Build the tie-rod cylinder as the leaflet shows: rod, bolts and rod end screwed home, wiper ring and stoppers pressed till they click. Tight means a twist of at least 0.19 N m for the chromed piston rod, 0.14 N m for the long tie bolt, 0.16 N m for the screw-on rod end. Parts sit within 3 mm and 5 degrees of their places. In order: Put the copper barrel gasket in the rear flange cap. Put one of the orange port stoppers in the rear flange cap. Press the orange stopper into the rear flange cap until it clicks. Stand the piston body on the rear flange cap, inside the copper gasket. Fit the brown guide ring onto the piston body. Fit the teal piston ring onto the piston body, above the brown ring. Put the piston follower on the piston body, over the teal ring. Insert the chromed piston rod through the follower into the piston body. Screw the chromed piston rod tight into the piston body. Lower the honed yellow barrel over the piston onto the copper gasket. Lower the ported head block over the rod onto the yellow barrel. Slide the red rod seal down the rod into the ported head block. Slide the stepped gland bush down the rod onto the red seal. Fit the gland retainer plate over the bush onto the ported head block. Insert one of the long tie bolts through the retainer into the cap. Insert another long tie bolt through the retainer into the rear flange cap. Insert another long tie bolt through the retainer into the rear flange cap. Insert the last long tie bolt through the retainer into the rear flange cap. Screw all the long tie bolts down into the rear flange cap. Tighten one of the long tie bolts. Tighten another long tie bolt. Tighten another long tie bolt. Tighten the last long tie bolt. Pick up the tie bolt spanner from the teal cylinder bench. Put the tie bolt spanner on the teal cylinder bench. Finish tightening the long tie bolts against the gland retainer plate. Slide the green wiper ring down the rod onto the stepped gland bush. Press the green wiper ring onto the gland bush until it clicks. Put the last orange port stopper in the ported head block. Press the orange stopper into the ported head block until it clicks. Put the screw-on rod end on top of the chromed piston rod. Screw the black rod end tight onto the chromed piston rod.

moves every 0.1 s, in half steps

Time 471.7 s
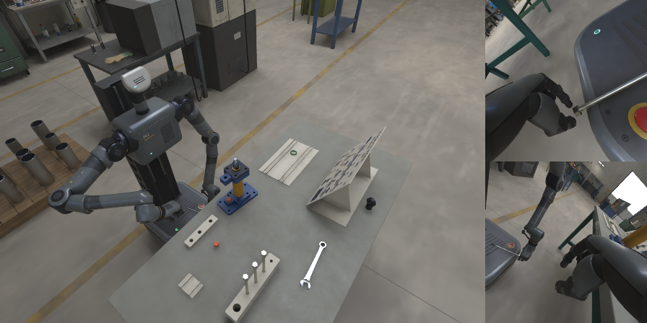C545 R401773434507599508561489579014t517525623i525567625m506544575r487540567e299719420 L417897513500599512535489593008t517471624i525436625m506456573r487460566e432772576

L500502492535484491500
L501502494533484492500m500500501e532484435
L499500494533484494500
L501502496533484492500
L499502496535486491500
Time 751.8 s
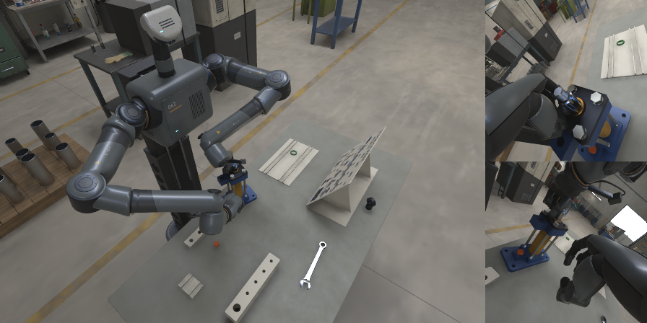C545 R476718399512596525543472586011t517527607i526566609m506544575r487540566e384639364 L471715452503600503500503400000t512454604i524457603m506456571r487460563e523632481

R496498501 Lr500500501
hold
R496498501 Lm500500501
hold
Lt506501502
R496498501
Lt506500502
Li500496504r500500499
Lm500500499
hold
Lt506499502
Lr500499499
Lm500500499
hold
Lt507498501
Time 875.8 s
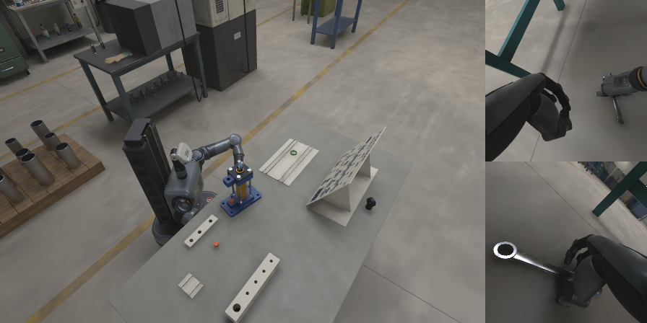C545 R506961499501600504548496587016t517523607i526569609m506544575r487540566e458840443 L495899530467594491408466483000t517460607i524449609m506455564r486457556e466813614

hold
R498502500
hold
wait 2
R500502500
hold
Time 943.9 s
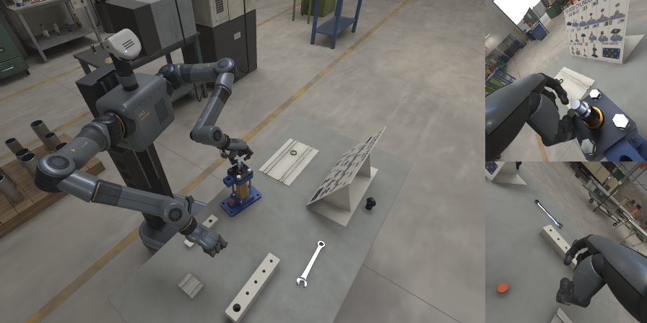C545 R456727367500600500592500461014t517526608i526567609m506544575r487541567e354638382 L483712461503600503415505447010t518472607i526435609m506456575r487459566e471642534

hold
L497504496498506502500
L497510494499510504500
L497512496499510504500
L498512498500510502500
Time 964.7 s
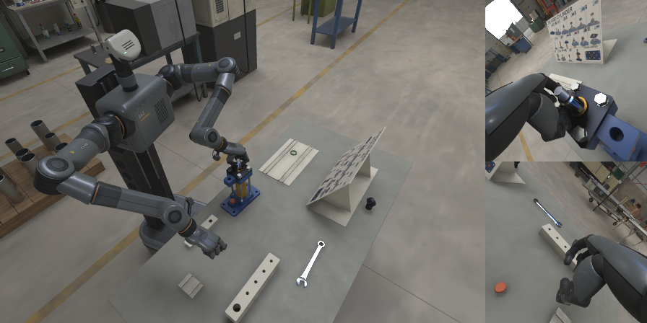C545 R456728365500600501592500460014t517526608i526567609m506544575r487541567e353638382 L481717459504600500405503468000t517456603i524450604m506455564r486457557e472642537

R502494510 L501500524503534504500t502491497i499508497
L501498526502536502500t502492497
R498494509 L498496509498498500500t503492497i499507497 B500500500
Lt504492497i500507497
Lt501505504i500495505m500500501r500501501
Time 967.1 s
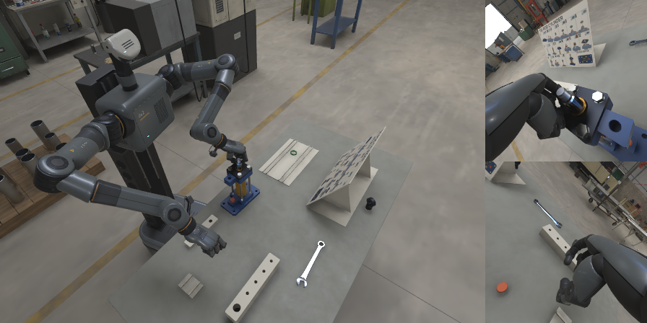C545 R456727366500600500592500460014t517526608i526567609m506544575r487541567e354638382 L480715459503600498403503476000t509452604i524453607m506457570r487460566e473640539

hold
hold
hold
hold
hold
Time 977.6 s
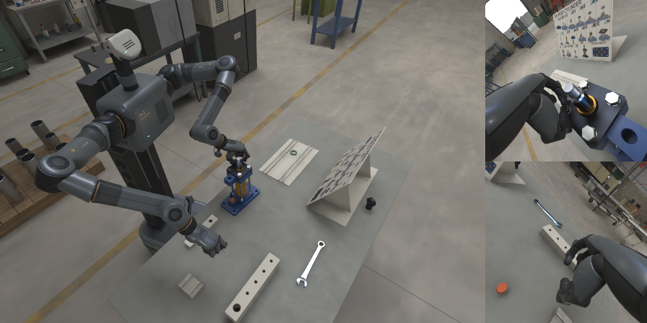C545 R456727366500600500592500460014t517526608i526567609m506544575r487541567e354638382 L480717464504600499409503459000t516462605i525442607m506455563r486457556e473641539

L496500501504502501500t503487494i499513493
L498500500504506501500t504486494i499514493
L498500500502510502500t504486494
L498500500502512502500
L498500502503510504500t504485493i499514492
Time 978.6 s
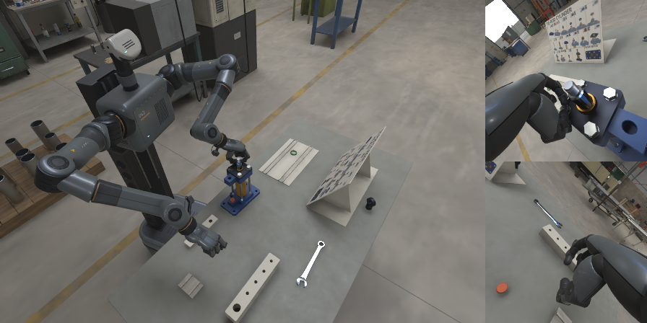C545 R456727366500600500592500460014t517526608i526567609m506544575r487541567e354638382 L480717464504600499405504469000t516462605i525442606m506455563r486457556e473641541

hold
hold
hold
L498500500
L498500500504504501500t505483492i499517491
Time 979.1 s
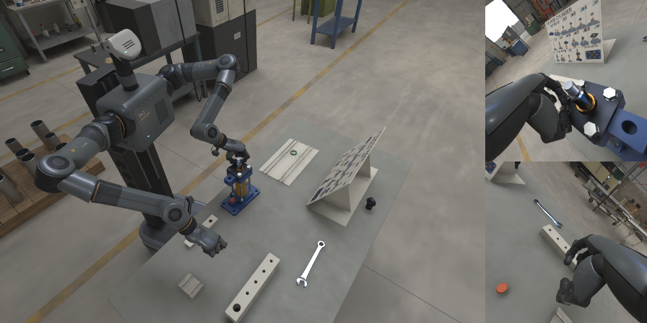C545 R456727366500600500592500460014t517526608i526567609m506544575r487541567e354638382 L480717464504600499405503469000t516462605i525442606m506455563r486457556e473641541

Lt505483491i499517490
L498500500505504503500
L496500501505504503500
L496500503504506501500
hold
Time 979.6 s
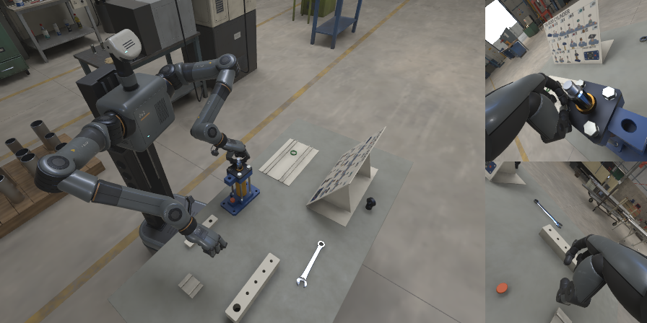C545 R456727366500600500592500460014t517526608i526567609m506544575r487541567e354638382 L480717464504600498404504472000t516462605i525443606m506455563r486457556e473641542

L496500503505502503500t504482491
L498500500
hold
hold
hold
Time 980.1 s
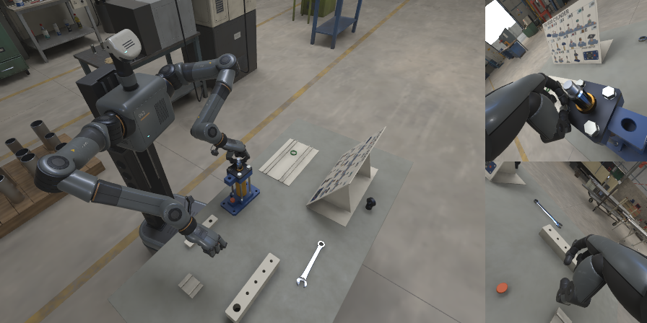C545 R456727366500600500592500460014t517526608i526567609m506544575r487541567e354638382 L480717464504600498404503472000t515461605i525442606m506455563r486457556e473641542

L498500502504504501500
hold
L498500502504506501500
hold
L498500502504506501500e497492496
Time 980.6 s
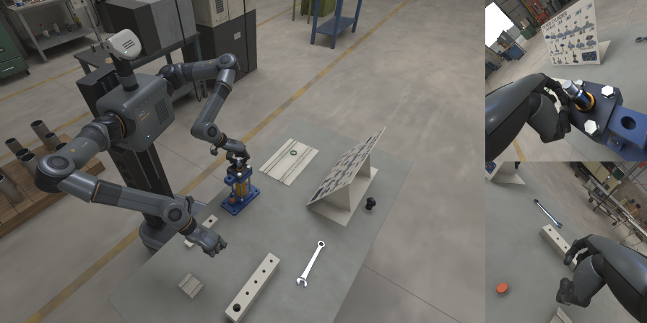C545 R456727366500600500592500460014t517526608i526567609m506544575r487541567e354638382 L480717464504600498403503474000t515461605i525443606m506455563r486457556e473641543

hold
hold
hold
hold
hold
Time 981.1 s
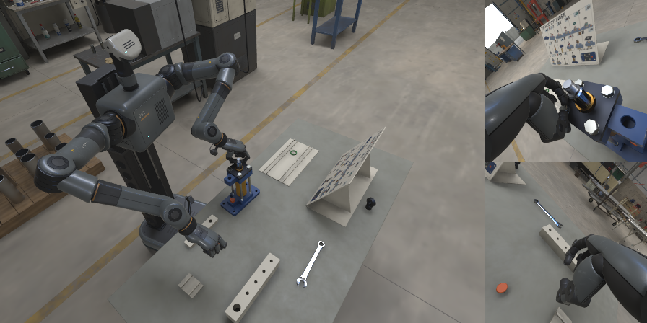C545 R456727366500600500592500460014t517526608i526567609m506544575r487541567e353638382 L480717464504600498403504476000t515461605i525443606m506455563r486457556e473640543

hold
hold
L498500502505506503500
L498500502505508503500
L496500503504508501500
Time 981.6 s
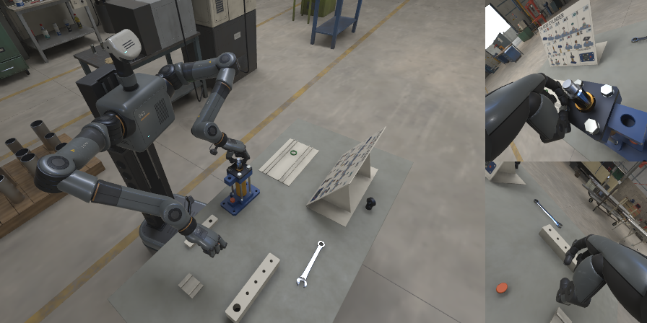C545 R456727366500600500592500460014t517526608i526567609m506544575r487541567e354638382 L480717463503600498402503478000t515461605i525443606m506455563r486457556e473640543

L496500503504508501500
L499500504506508501500
L505498517506504501500t507484492i499511494
L497496507498502500500t505488494i499507499 B500500500
Lt507488494i499507499
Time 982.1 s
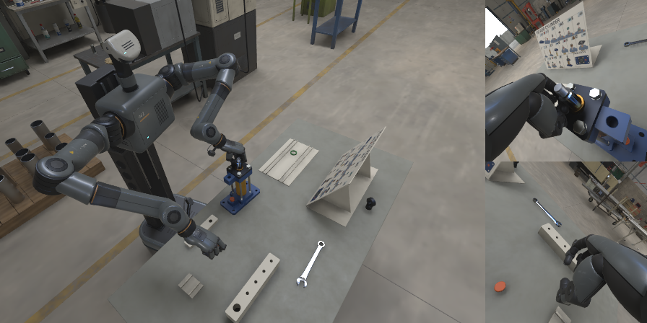C545 R456727365500600501591500460014t517526608i526567609m506544575r487541567e353638382 L479716459505600495402504481000t512451602i524457600m506455563r486457556e473640542

Li499508498
R499498504 Lt509486492
Lt510483491i499511496
hold
L497506515t510483490i499512495
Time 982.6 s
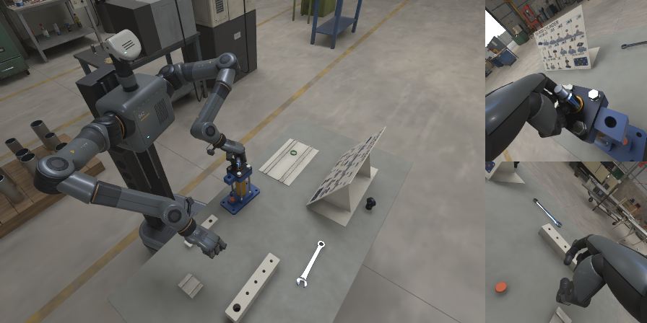C545 R456728366500600501591500460014t517526608i526567609m506544575r487541567e353638382 L479716459504600494402503483000t511451604i524457601m506455563r486457556e473640542

L498506513t510482489i499512494
R498496502 L498506511504500501500i499512493
R498496502 L498506509t510481488i499512493
L499506506
L499504506
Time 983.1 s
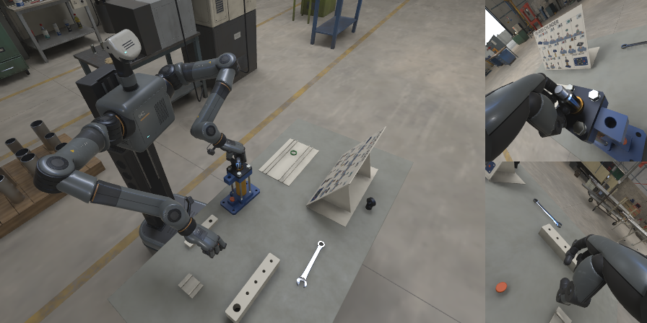C545 R456727366500600500591500460014t517526608i526567609m506544575r487541567e353638382 L479715459504600494402503482000t511452605i524457602m506455563r486457556e473640542

L499504504
hold
Li499512492
hold
hold
hold
Li499512493
hold
L499504504
hold
Lt510480486
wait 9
Lt506505500i501491508m500501502r500500501
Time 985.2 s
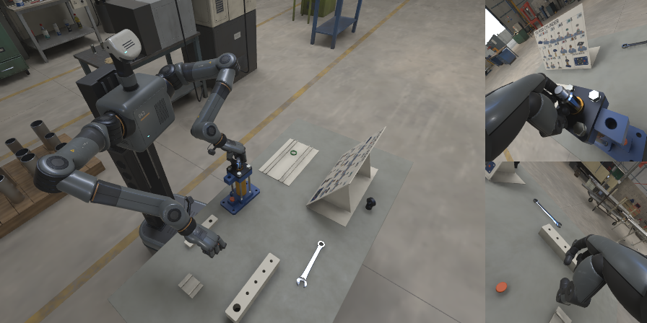C545 R456727366500600500591500460014t517526608i526567609m506544575r487541567e353638382 L480715459503600494402502482000t511453607i524459601m506455563r486457556e473640542

Lm500501506r500502505
Lm500501508r500502507
Lt510480485i499510496m500500507r500502506
Lt510478485m500499500r500499500
Lm500500497r500500497
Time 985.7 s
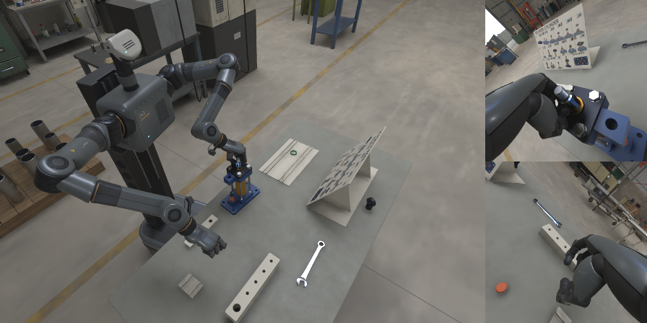C545 R456727366500600500591500460014t517526608i526567609m506544575r487541567e353638382 L480716459503600494402502482000t511455607i524460600m506456571r487459563e473640542

hold
Lt506503500i501490509m500501500r500501500
Lm500500503r500500503
Lm500500505r500500505
hold
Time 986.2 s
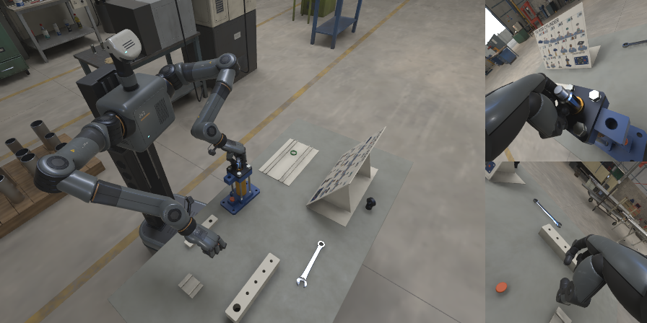C545 R456727366500600500591500460014t517526608i526567609m506544575r487541567e353638382 L480716459503600495402502481000t511455607i524460599m506456571r487459563e473640542

Lm500500503r500500503
Lm500500502r500500502
hold
Lm500500501
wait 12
L496498501i500492508
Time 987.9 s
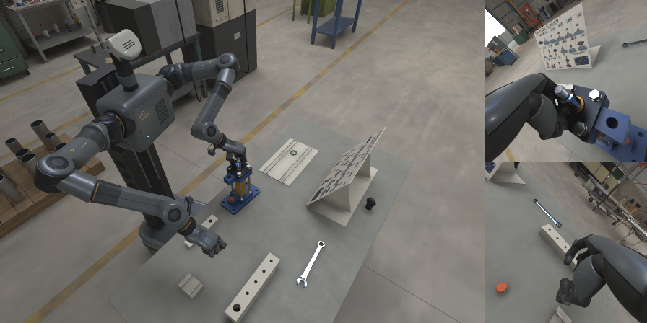C545 R456727366500600500591500460014t517526608i526567609m506544575r487541567e353638382 L480716460504600496402503482000t511457608i524459600m506456574r487459566e473640542

L496494503t506504500i501488509
L497490505t506511501i501481510
L497484507t506515500i501481509
L501480514504498497500i502479509
L504480520506494499500i502474511
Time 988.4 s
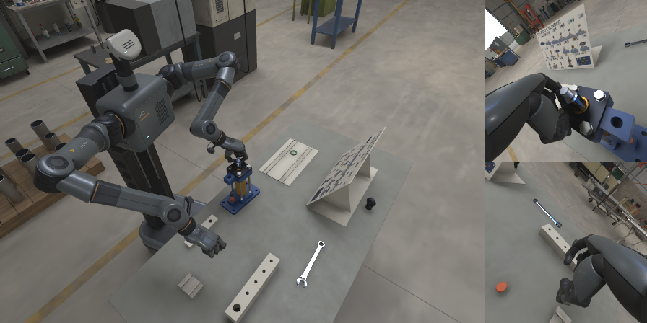C545 R456727366500600500591500460014t517526608i526567609m506544575r487541567e353638382 L479713462504600498402503481002t515468608i525443607m506456574r487459566e473639543

R500500502 L504490522506490501500
L505494517506490499500i500495501
L502496512506492499500i500501500
L502498508
R498498500 L501500504502498500500
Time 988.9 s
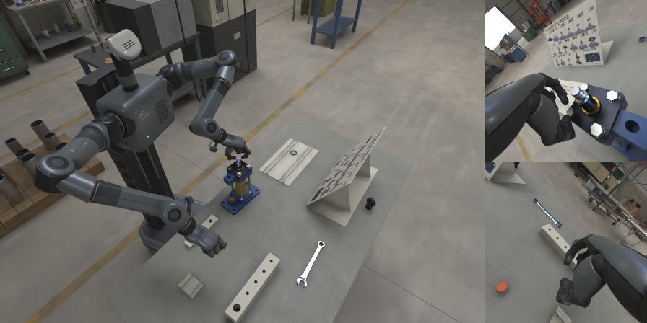C545 R456727366500600500591500460014t517526608i526567609m506544575r487541567e353638382 L480712466504600502403505475010t517472608i526435609m506456574r487459566e473637543

hold
Li500501500
L500500500
hold
L498504500500500498500
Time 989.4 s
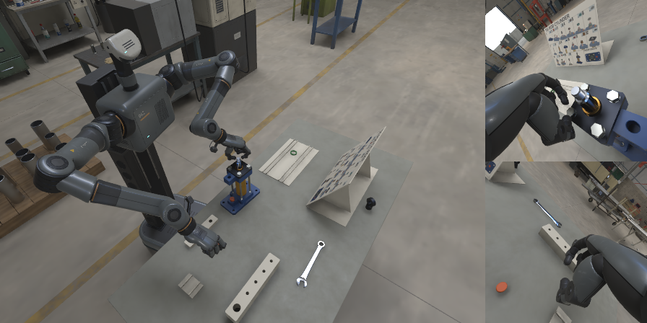C545 R456727366500600500591500460014t517526608i526567609m506544575r487541567e353638382 L480712466504600503403505475009t517472608i526436609m506456574r487459566e473638543

L498508500499502496500
L500512500
L500512500500502498500
L500510502
L500508502e500498500
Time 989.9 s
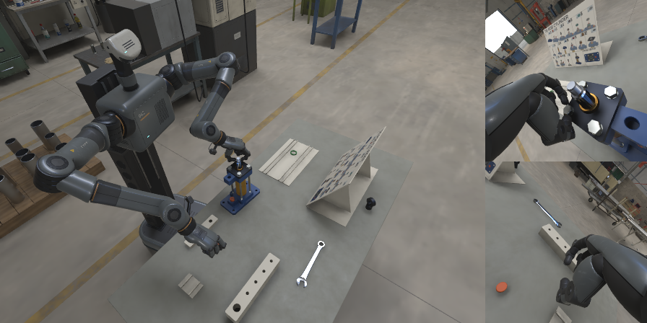C545 R456727366500600500591500460014t517526608i526567609m506544575r487541567e353638382 L480715466506600503403507476009t517472608i526436609m506456574r487459566e473639542

L500506500e500498500
Le500498498
L500502500
hold
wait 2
Lt501496500i500505500
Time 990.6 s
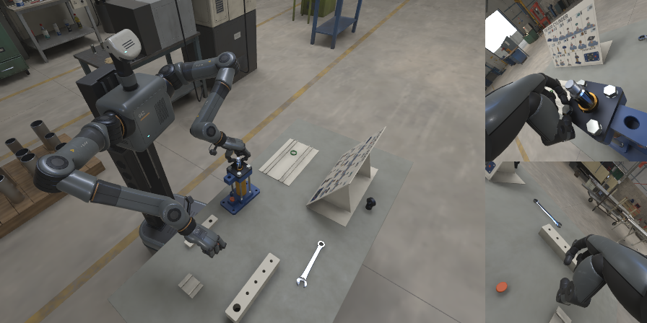C545 R456727366500600500591500460014t517526608i526567609m506544575r487541567e353638382 L480715466506600503403507476009t517472608i526436609m506456574r487459566e473639542

L500500500500500502500
L500502500501500504500i499505500
L498504500t500498499i499506499
L498506500500500502500
L496508503t500497499i499506499
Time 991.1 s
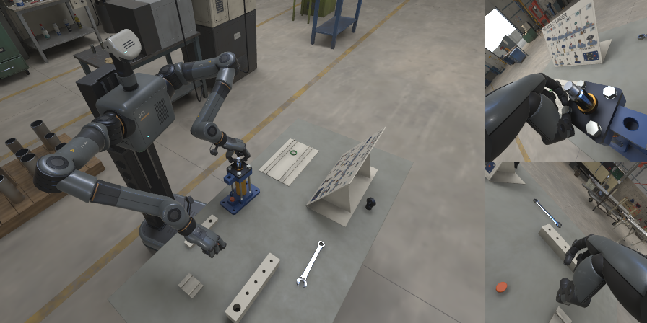C545 R456727366500600500591500460014t517526608i526567609m506544575r487541567e353638382 L481716465505600503403505476004t517469608i525440610m506456575r487459566e473639542

Li500501499
Lt501496500
Lt501501500i500502500
L498504502t501498499i499506498m500500499r500500499
Lt501494498i499510497m500500497r500500497
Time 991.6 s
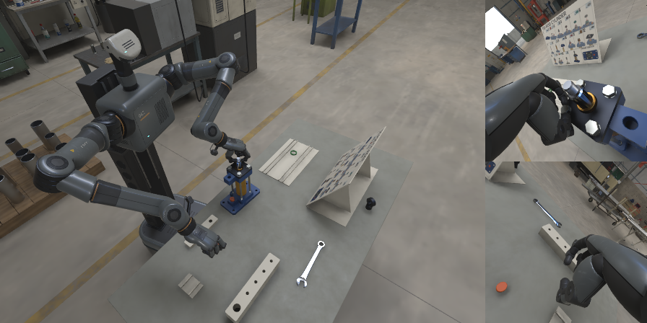C545 R456727366500600500591500460014t517526608i526567609m506544575r487541567e353638382 L480716465504600502403504476003t517468607i525441608m506456574r487459566e473639542

Lt501491497i499511496
Li499509496m500500497r500500497
Lt502492498m500500497r500500497
Lm500500497
Lm500500497r500500497
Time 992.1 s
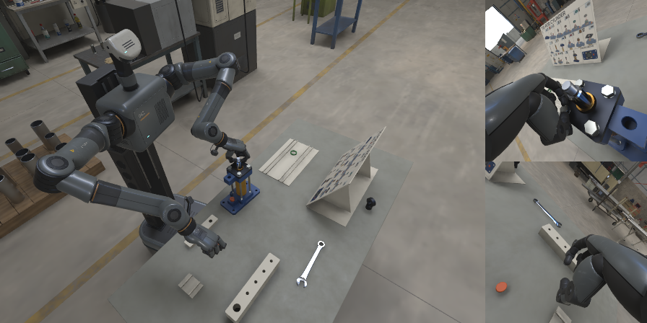C545 R456727366500600500591500460014t517526608i526567609m506544575r487541567e353638382 L480716465503600502403504476000t516466605i525442607m506456569r487459561e473639542

Lm500500497
L497502505500504498500m500500497r500499497
L497502505500506498500m500500497
L499502506502506498500m500500497r500499498
L499502506502506498500m500499498r500499498
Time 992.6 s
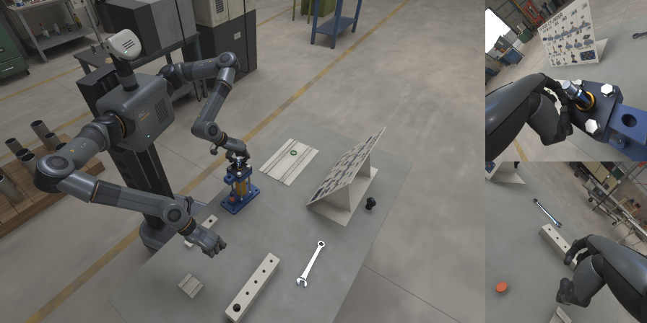C545 R456727366500600500591500460014t517526608i526567609m506544575r487541567e353638382 L480716465503600502402503480000t517466605i525442607m506456564r487458557e473639543

L499502504501506496500
L499502504501506496500m500499499r500499499
hold
hold
hold
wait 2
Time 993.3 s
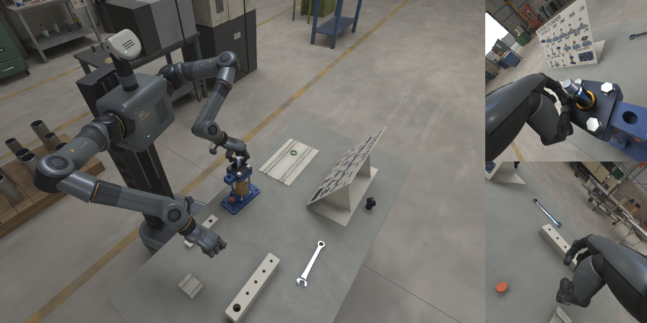C545 R456727366500600500591500460014t517526608i526567609m506544575r487541567e353638382 L480716465503600502402503482001t517466605i525442607m506455563r486457556e473639544

L498502502500504498500t502489497i499512494
L498502502500506498500t503488496i499513493
L498502502502508498500
L496500503502508498500t502489496i499513494
L496500503504508499500t502489496
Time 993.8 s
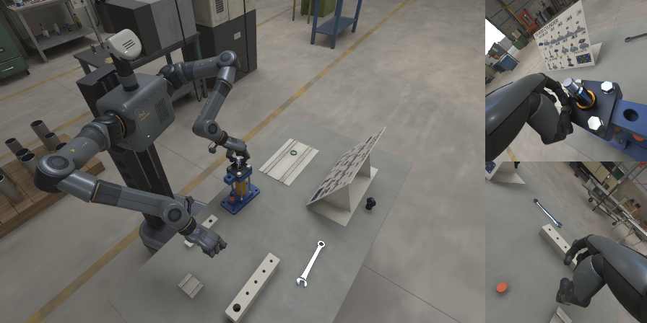C545 R456727366500600500591500460014t517526608i526567609m506544575r487541567e353638382 L481716466504600500401504487000t517464605i525444607m506455563r486457556e473639546

L496500501504506499500
L496500501
hold
hold
L496500499504504501500
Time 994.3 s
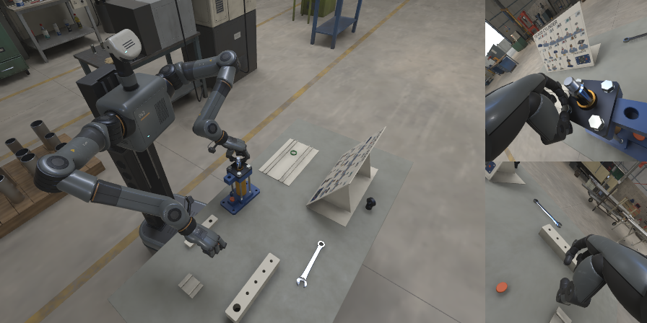C545 R456727366500600500591500460014t517526608i526567609m506544575r487541567e353638382 L481716466505600500401505489000t517464605i525444607m506455563r486457556e473639547

hold
hold
hold
hold
hold
hold
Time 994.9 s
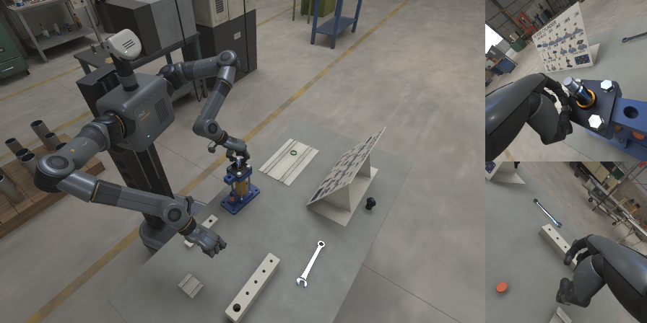C545 R456727366500600500591500460014t517526608i526567609m506544575r487541567e353638382 L481716466504600500401504490000t517464605i525444607m506455563r486457556e473639547

L496500499504504499500
L495500497
L495500497504504501500
hold
L495500497504504501500
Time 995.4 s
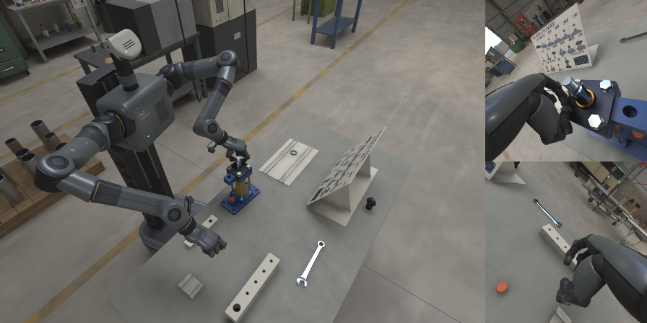C545 R456727366500600500591500460014t517526608i526567609m506544575r487541567e353638382 L481716466504600501400504491000t516464605i525444607m506455563r486457556e473639547

hold
L496500499502504500500
hold
Lt503489496
hold
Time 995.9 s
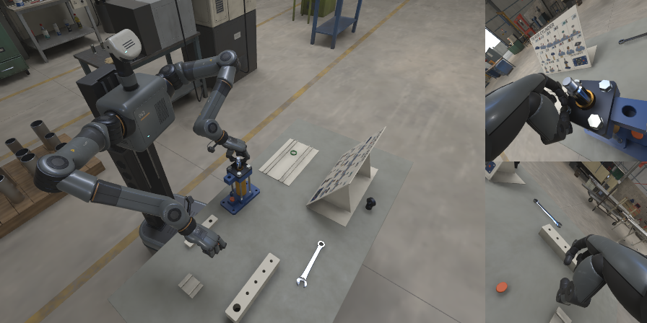C545 R456727366500600500591500460014t517526608i526567609m506544575r487541567e353638382 L481717465504600500400504493000t517464605i525444607m506455563r486457556e474639548

hold
L494500499504506501500
L494500499506508501500
L494500501506508501500
L494500499504510501500
L496500499504510499500
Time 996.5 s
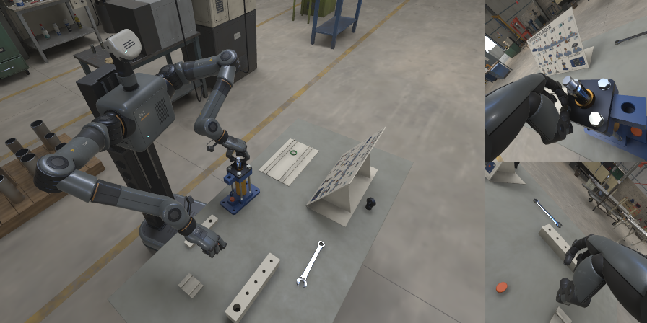C545 R456727366500600500591500460014t517526608i526567609m506544575r487541567e353638382 L481717465504600500400504498000t517464605i525444607m506455563r486457556e474639549

L496500499504508499500
L494500499506506501500
hold
hold
hold
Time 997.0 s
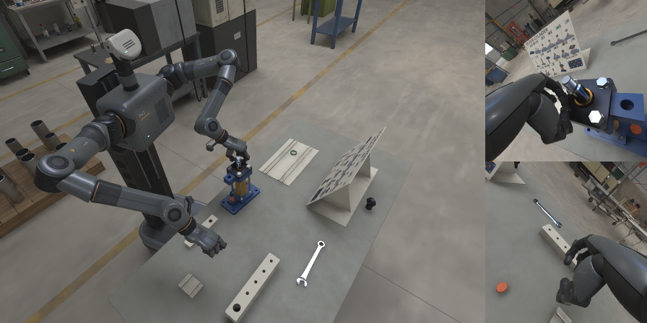C545 R456727366500600500591500460014t517526608i526567609m506544575r487541567e353638382 L481717465504600500400504501000t517464605i525444607m506455563r486457556e474639550

hold
hold
L496500501504506501500
L496500501504510501500
L494500501506512499500e498490500
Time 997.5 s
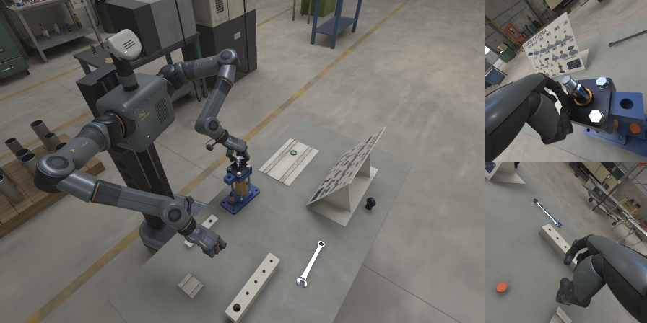C545 R456727366500600500591500460014t517526608i526567609m506544575r487541567e353638382 L481717465504600499400504503000t517464605i525444607m506455563r486457556e474639551

L494500499506514499500
L496500499506514501500
L496500499504512501500
hold
hold
